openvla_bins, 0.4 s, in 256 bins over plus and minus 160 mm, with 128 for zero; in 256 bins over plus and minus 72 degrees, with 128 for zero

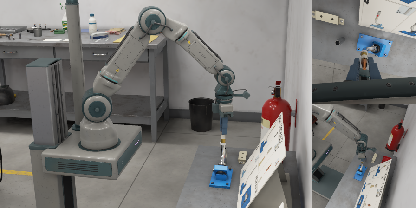R 270 104 1978, 3 95 31, 10 31 -95, 19. Base. Camera 918, -3 -95 -31

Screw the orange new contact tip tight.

127 128 128 126 50 102 43 128 128 128
